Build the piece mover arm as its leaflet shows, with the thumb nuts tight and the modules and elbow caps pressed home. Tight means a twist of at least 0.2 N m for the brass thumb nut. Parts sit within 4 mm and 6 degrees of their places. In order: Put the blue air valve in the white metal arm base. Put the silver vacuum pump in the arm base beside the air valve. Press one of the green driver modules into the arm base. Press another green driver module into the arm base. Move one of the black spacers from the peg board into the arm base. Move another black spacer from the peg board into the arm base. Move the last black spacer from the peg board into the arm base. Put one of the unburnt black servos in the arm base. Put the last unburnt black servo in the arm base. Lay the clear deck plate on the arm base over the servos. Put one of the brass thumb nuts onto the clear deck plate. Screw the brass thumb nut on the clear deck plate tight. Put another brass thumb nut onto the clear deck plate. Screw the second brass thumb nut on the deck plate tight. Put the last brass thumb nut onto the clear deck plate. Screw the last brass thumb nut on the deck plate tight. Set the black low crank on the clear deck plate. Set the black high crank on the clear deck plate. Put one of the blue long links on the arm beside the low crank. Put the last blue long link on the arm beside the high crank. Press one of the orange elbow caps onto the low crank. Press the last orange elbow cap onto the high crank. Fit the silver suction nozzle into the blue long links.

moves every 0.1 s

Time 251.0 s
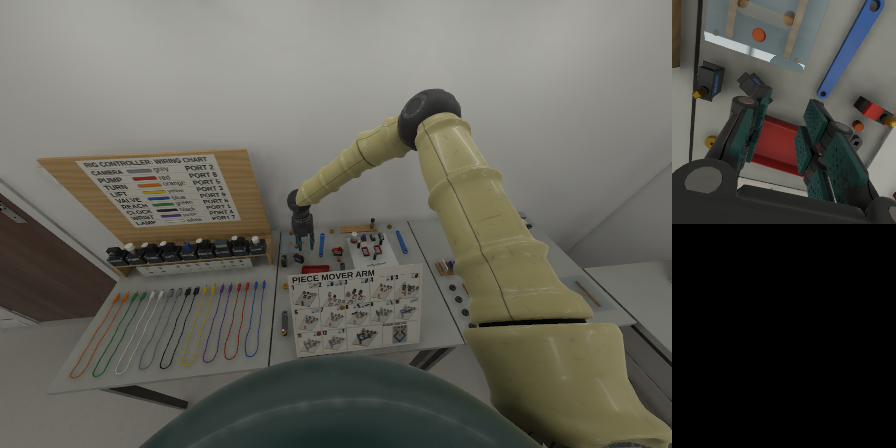C546 R467682399500600499599500513036e546542362 E495545

R453500487500501500500e464506498
R453502487500502500500
R461508489
R470514491e476515498
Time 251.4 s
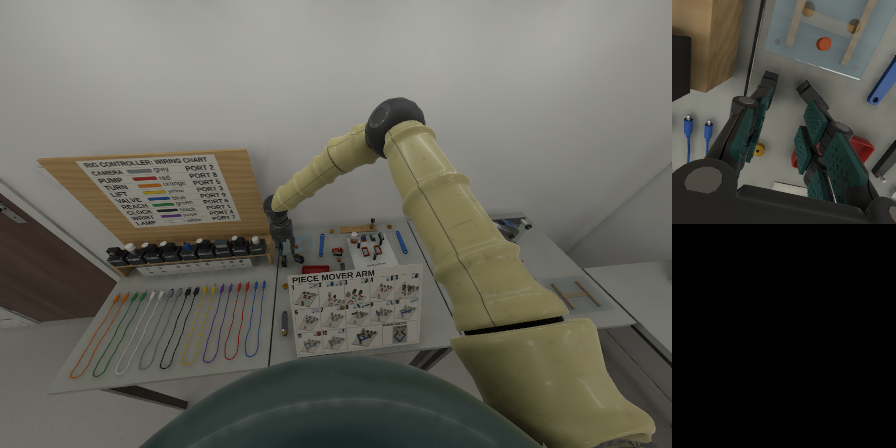C546 R446685393501600499599499511036e530545360 E495545

R482515494
R491513497
R497508500
R499505499
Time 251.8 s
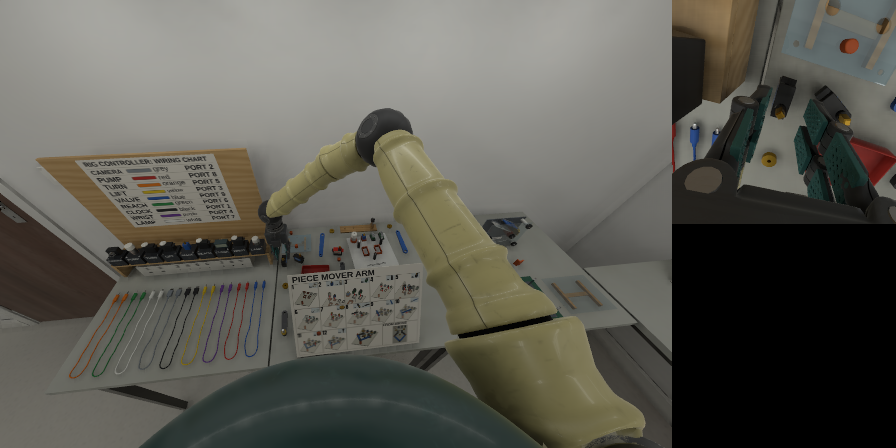C546 R442689392501600499599499511036e525550360 E495545

R500502499
R501502499
hold
R500501500500501500500
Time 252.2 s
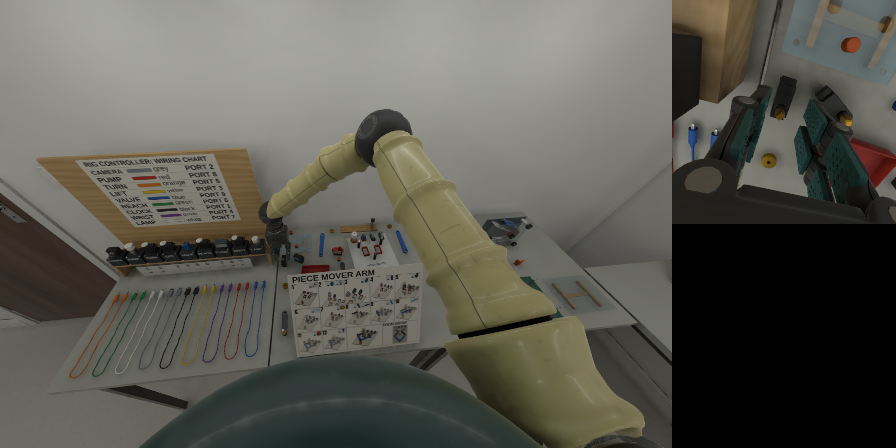C546 R442690392501600499599499511036e525551360 E495545

hold
hold
hold
R500504500
R499510500500500500503
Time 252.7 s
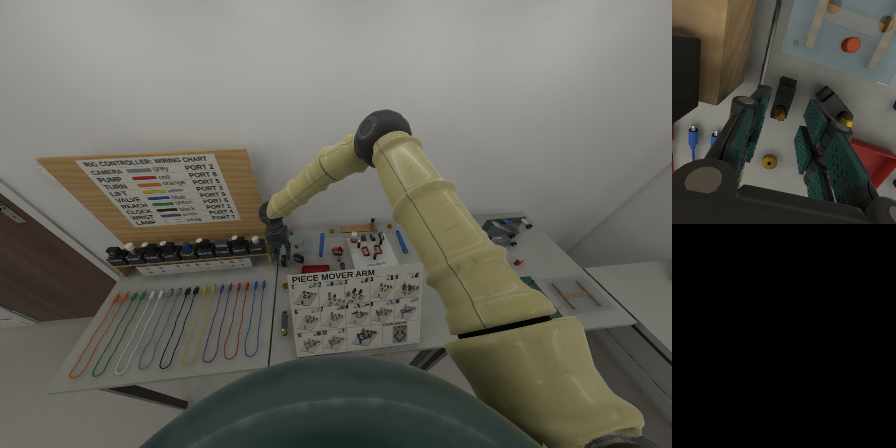C546 R442691392501600499599499510036e524551360 E495545

R498516500500500501503
R498519501501500501503e497516502
R499519500501500500495
R500515499
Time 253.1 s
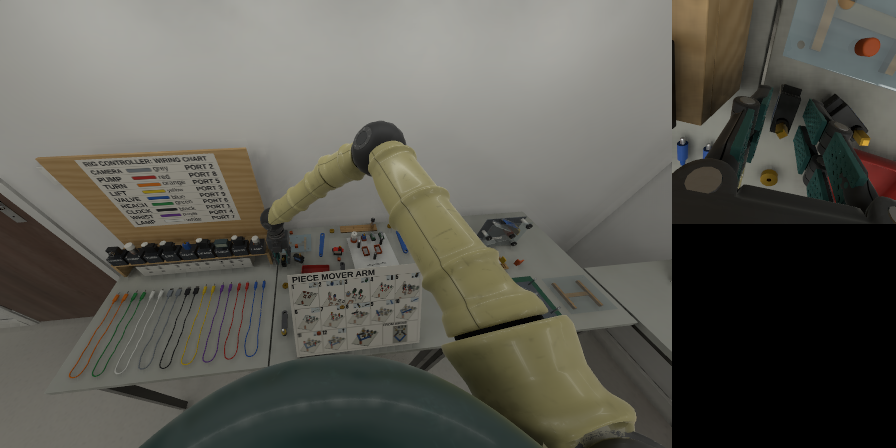C546 R441698392500600500599500510033e522557361 E495545

R500511499
R500507500
R500503500
hold
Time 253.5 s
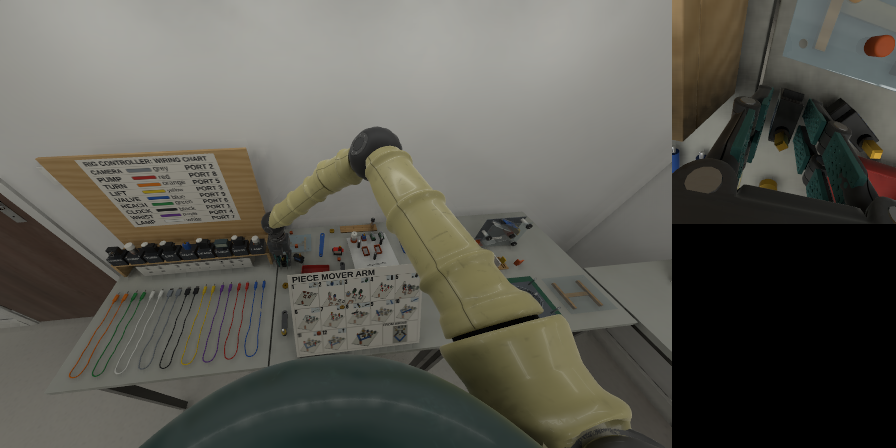C546 R442702392500600500599500510034e521559361 E495545

hold
hold
R499500500500500500466
hold
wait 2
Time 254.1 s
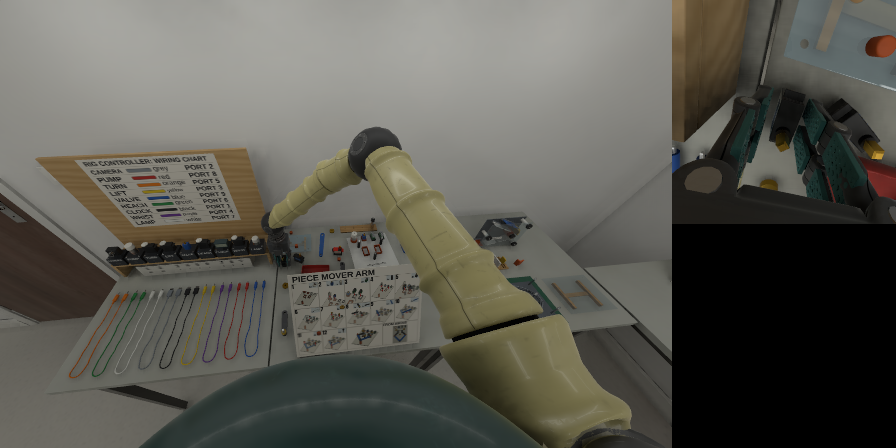C546 R441702392500600500599500510034e521560361 E495545

hold
hold
hold
hold
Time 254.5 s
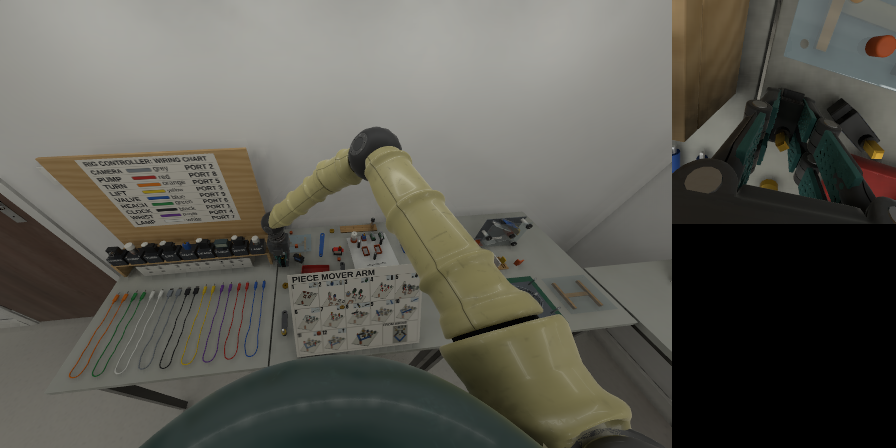C546 R441702392500600500599500510019e521559361 E495545

hold
hold
R501489500
R502477500
R503464501e512475499
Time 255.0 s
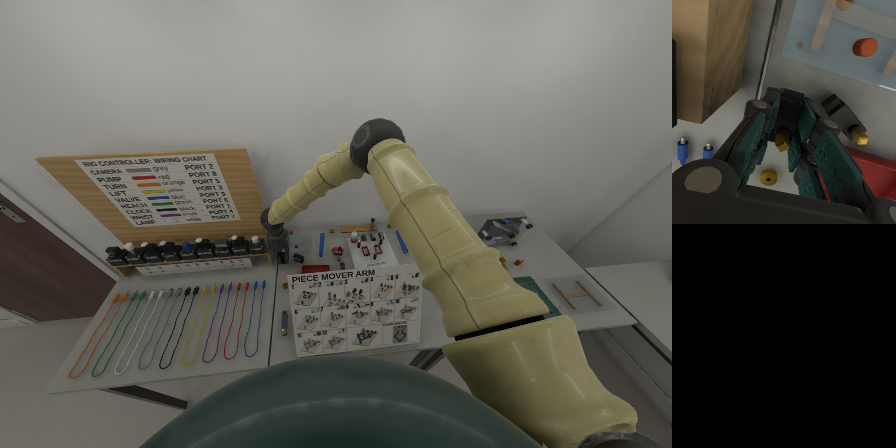C546 R442695392500600500599500510019e522555360 E495545

R506459501
R519463504
R534474505e533476502
R544486506499499500500
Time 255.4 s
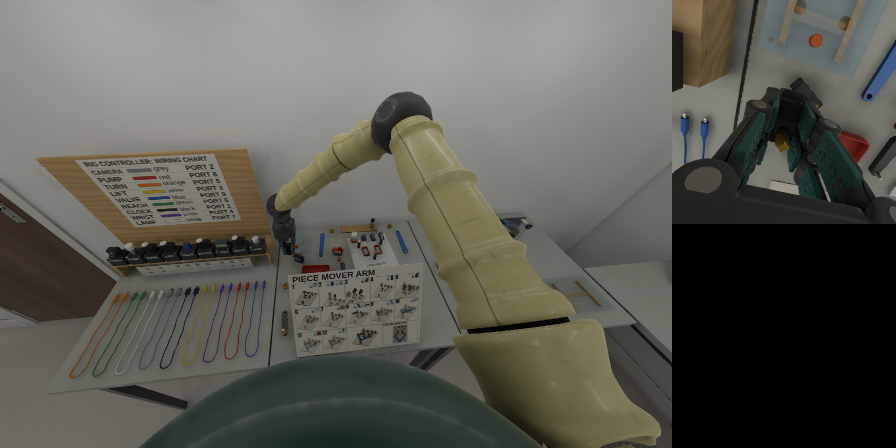C546 R453682394500600500599500511019e533543360 E495545

R547494507
R548499508499499500500e538493502
R548499508500498499500
R549499508500498499500e538495500
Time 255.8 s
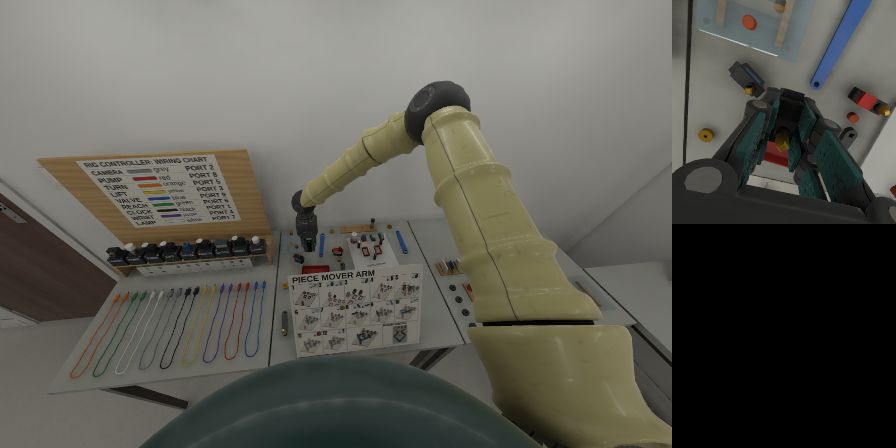C546 R474681397500600500599500513019e549539361 E495545

R548498508500498500500
R548499508
R547500508500498500500e537498497
R547501508
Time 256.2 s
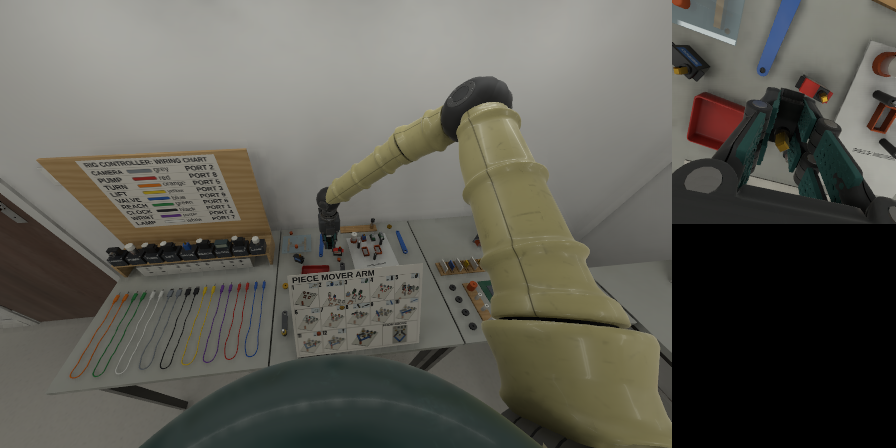C546 R495681401499600500599501516019e566537360 E495545

R549501508500499499500e538500495
R549499507500498499500
R548499506
R547498506500499500500e536499491
